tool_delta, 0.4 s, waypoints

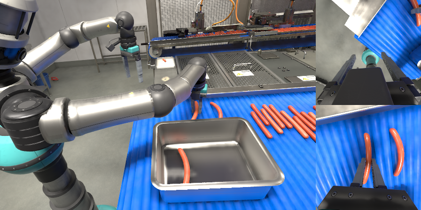R 135 482 681, 5 99 16, 96 0 -28, 18. L -134 325 749, 0 100 0, 70 0 -71, 80. Camera 510, -5 54 84, 100 8 0

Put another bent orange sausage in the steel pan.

R488504393502500495497
